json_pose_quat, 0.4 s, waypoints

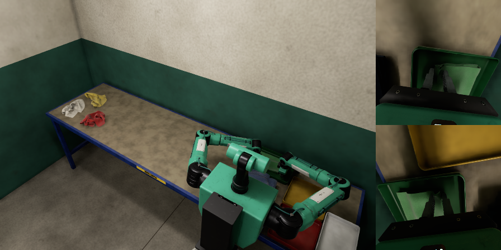R 670 -95 35, 26 0 -97, -97 -1 -26, 20. L 668 120 37, 25 0 -97, 97 1 25, 23. Base. Camera -716 -242 1470, 64 45 -63, 57 -82 0
{"right": {"position": [0.670, -0.095, 0.035], "rotation": [0.093, -0.706, 0.697, -0.090], "gripper": 0.020}, "left": {"position": [0.668, 0.120, 0.037], "rotation": [0.089, 0.697, 0.706, 0.092], "gripper": 0.023}, "base": [0.000, 0.000, 0.000]}

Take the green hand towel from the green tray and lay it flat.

{"right": {"position": [0.668, -0.095, 0.042], "rotation": [0.070, -0.708, 0.700, -0.067], "gripper": 0.030}, "left": {"position": [0.667, 0.120, 0.042], "rotation": [0.066, 0.699, 0.709, 0.068], "gripper": 0.032}}
